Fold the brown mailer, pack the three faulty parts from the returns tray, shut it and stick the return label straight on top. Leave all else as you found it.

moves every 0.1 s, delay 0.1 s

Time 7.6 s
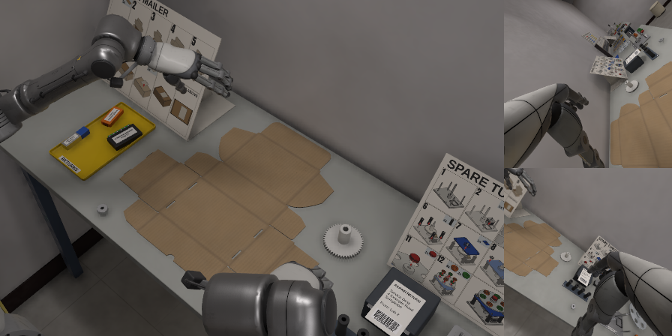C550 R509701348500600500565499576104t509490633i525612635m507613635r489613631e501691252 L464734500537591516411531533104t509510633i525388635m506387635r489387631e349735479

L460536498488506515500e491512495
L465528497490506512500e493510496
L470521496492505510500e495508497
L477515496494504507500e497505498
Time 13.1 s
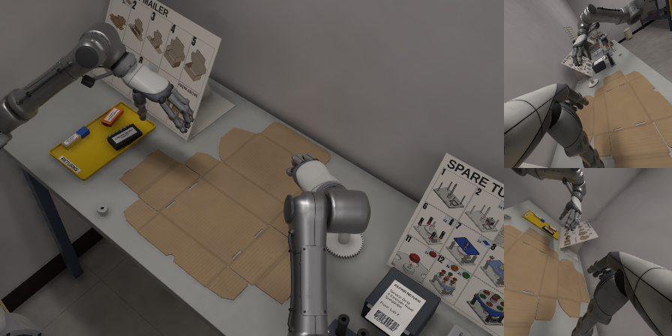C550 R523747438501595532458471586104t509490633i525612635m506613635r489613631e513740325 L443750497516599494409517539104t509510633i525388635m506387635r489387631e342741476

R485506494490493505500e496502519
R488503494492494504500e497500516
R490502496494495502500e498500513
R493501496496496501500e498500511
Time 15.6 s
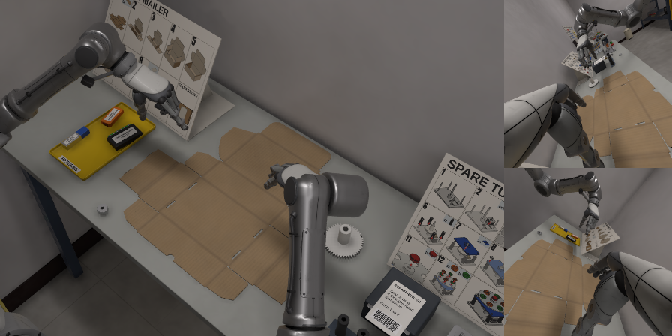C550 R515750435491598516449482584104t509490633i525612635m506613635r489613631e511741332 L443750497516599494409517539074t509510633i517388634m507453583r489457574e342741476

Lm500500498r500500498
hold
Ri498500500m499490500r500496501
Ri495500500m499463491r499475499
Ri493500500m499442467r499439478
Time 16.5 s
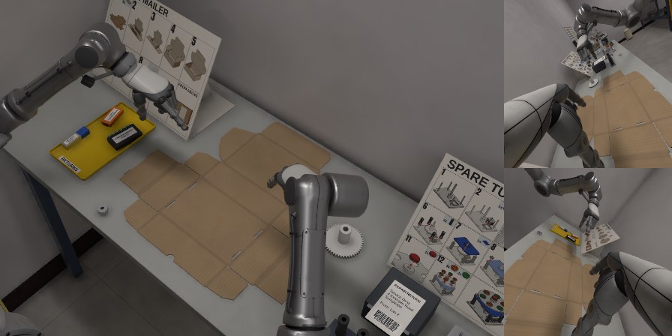C550 R515750435491598516449482584074t509490633i517612634m507548585r489543576e511741332 L443750497516599494409517539074t509510633i517388634m507453581r489457572e342741476

Rr500500496
Rr500500498
R500502501t500504500i499494501 L501502500t500496500i499506501
R504518511500497500500t501507501i499490501 L509518506499502499500t501493501i499510501
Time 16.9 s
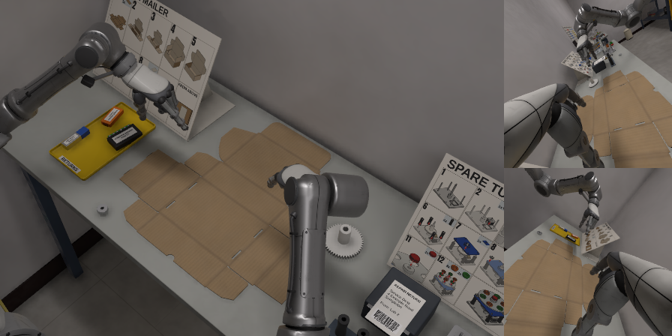C550 R515750435491598516449482584073t509490633i517612634m506547581r489543572e511741332 L443750497516599494409517539074t509510633i517388634m507453581r489457572e343741476

R508535522501495501500t502509501i500488501 L518535512499505499500t502491501i500512501
R511543528501494501500t501510500i500490500 L523544515499506499500t501490500i500510500
R512544527501494500500t502510500i500490497 L524545515500506498500t502490500i500510497
R512543525502495500500t502510497i500490494 L524544514500506498500t502490497i500510494
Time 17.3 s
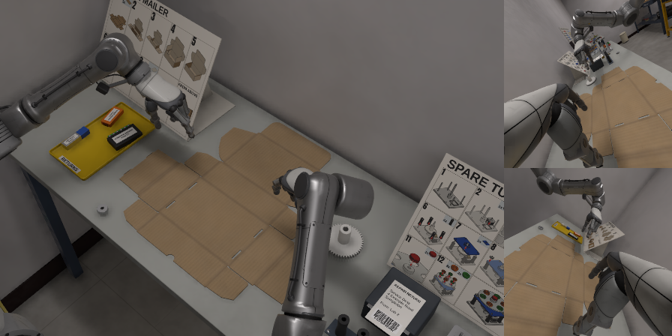C550 R519766445488598516443480579054t511502634i516597635m506547581r489543572e507743344 L452766502517598491413519545054t511498634i516403635m507453581r489457572e353743474

R511539522502495500500t502510494i500490491 L522539512501505499500t502490494i500510491
R506523513t502510491i500490491 L514523506501503499500t502490491i500510491
R501506504t502510491i500496495 Lt502490491i500504495
Rt501504495i500497497 Lt501496495i500503497
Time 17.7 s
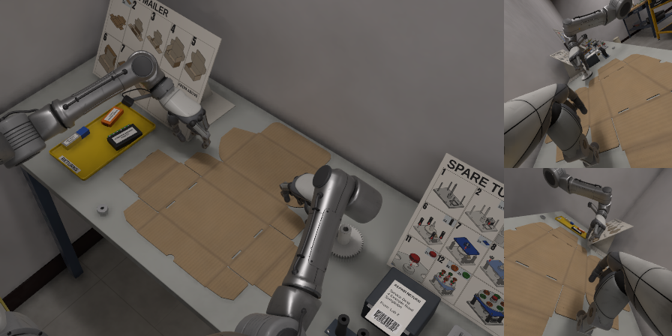C550 R523780453485598516438478576033t514515627i516583625m506547581r489543572e504741353 L460780507518598489416521550033t514485627i516417625m507453581r489457572e363742472

Rt500502497i500499499 Lt500498497i500501499
hold
Rt500501499 L500500500t500499499
R500500500t499500503i500497500m501500499 Lt499500503i500503500m500500499
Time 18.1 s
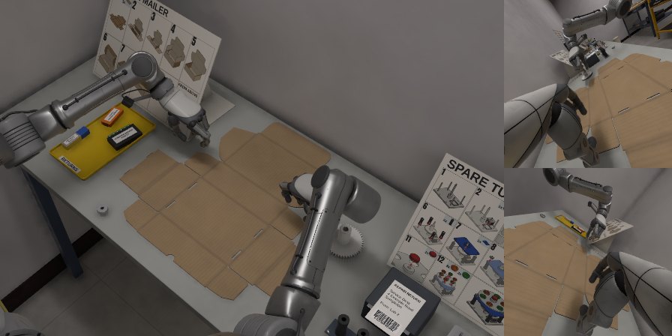C550 R523779452486598517438478576030t514518622i516581623m506547581r489543572e504741352 L459779507518598490416521550030t514482622i516419623m507453581r489457572e363742472

Rt500506501i501492498m501500497r500500497 Lt500494501i501508498m500500497r500500497
R499499499t500501500i500499500m500500499r500500499 Lt500499500i500501500m500501500r500500499
Rt500501498i499503501m500500501 Lt500499498i499497501
Ri499505501r500500502 Li499495501r500500502
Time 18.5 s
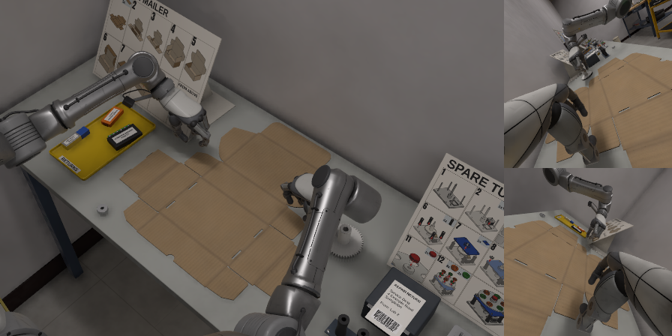C550 R523780453487598517438479576025t515521623i517577623m507547579r489543570e504741353 L460780507518598490416521550025t515479623i517423623m507453579r489457570e363742472

Rr500500501 Lr500500501
R499506499 L500506499
R499519500 L500519500
R499529500 L500528501
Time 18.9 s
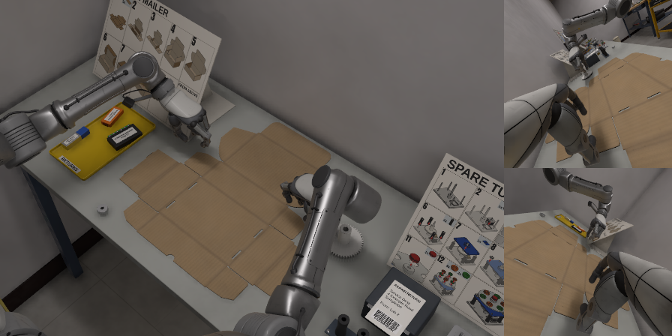C550 R523784453486598517438478576027t515521622i517581623m507547580r489543571e503742353 L460784507518598490416521550027t515479622i517419623m507454580r489457571e364743471

R500531500 L501529501
R499525500 L500524501
R499516499 L499517500
R498508499 L499509499
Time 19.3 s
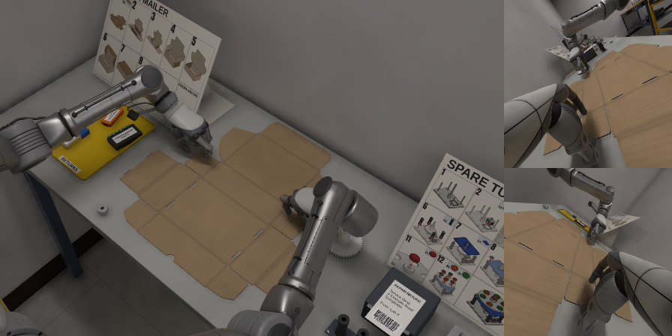C550 R523794453486598517438478576027t515521622i517581623m507547580r489543571e500744356 L460794508518598489416521550027t515479622i517419623m507454580r489457571e367744469

R498502500 L499502499501500500500
R497501501 L501501497
R495501502t500499501 L503501496
R494501503 L505500495t500501501
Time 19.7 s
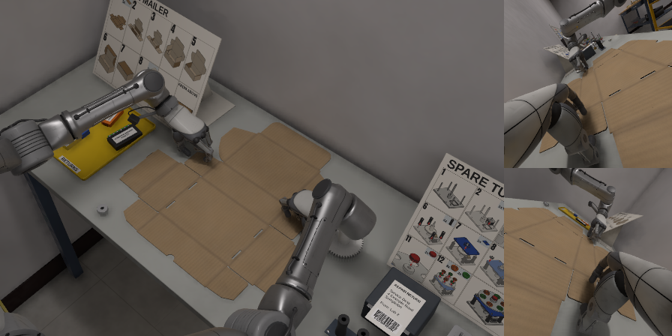C550 R523795454487598517438479576027t515521622i517581623m507547580r489543571e500744357 L461795507518598490416520551027t515479622i517419623m507454580r489457571e368744469

R493501504 L506500494
R494499503 L504498495
R496495501 L502495496
R496491501t501504501 L501491497
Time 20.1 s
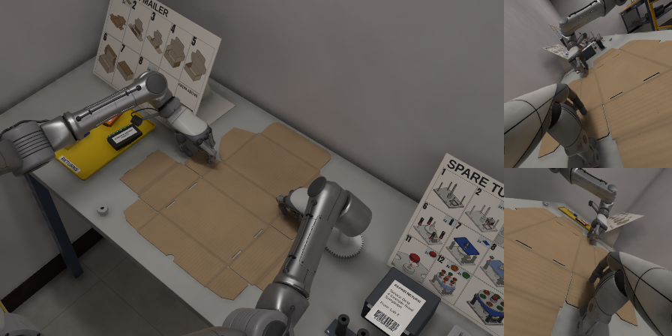C550 R521795455487598516438479576032t514516623i517581623m507547580r489543571e499745357 L462795506517598491416520551031t514484623i517419623m507454580r489457571e369745468

R496486501 L501486497t501496500
R496483501t501506499 L501483496t501494499
R495481501t501507499 L502482494t501493499
R493480503t501508499 L504481493t501492499
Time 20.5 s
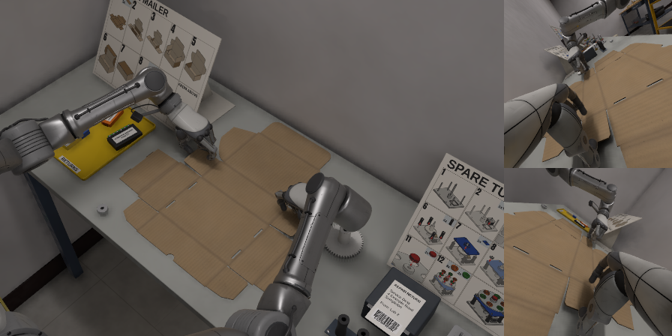C550 R520790456487598516438479576032t514516623i517581623m507547580r489543571e500744356 L463790506518598491416520551032t514484623i517419623m507454580r489457571e367744469

R490481506t501508499 L507481492t501492499
R490483507t502509498 L507483492t502491499
R491487507 L507487492
R497493502t501508499 L501493498t501492499
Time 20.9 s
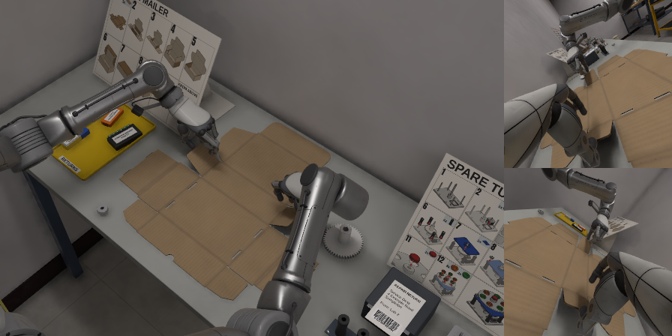C550 R518783458487598516438479576028t515520622i517581623m507547580r489543571e501743357 L465782503518598491416520551028t515480622i517419623m507454580r489457571e368743470

R507501493 L492500507
R511503489t500503500 L489502510t500498499
R505500493t499496501 L493500504t499504500
Rt499495501 Lt499505501
